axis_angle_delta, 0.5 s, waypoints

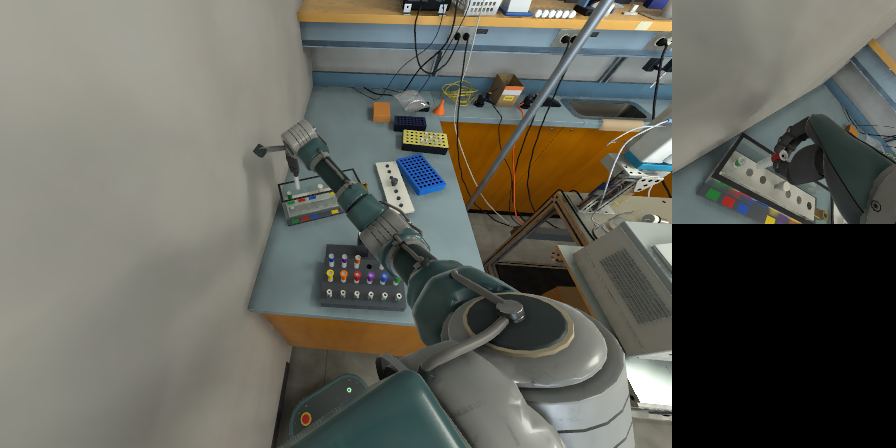R 727 -216 195, 4 -1 -100, 98 -20 4, 6, tips 16 36 124, 24 58 125, 7 57 126, -10 42 56, -22 42 51. Base. Head -29 54. Camera 120 -39 742, 52 -28 -81, -48 -88 0

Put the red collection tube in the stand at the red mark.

position: -0.6 0.1 -4.2; rotation: -0.96 -0.27 0.00 1.3; gripper: 0.0; thumb: 0.0 1.7 -0.6; index: -0.2 -0.7 -0.3; middle: -0.1 -0.9 -0.4; ring: 0.0 0.0 0.0; little: 0.0 0.0 0.0
base: 0.0 0.0 0.0
head: -0.2 -0.1
